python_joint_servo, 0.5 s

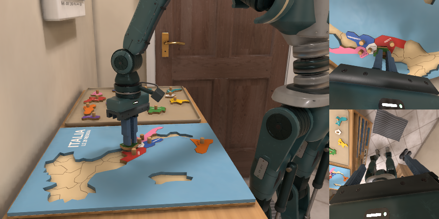R joints 96 34 -61 118 -69 115 -90, 332 -120 386, 0 0 -100, 0 -100 0, 110. L joints 26 113 -93 98 -59 27 -19, 113 621 47, 0 0 -100, -28 96 0, 10. Torso joints 497. Base. Camera -531 973 375, 77 -55 -32, -59 -81 0
right.servo_j([1.674, 0.595, -1.068, 2.065, -1.201, 2.011, -1.566])
right.gripper.move(0.110)
left.servo_j([0.450, 1.980, -1.622, 1.712, -1.035, 0.474, -0.326])
left.gripper.move(0.010)
torso.move(0.497)
base.move(0.000, 0.000, 0.000)

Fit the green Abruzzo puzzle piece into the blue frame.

left.servo_j([0.446, 1.971, -1.619, 1.708, -1.039, 0.469, -0.319])
left.gripper.move(0.000)
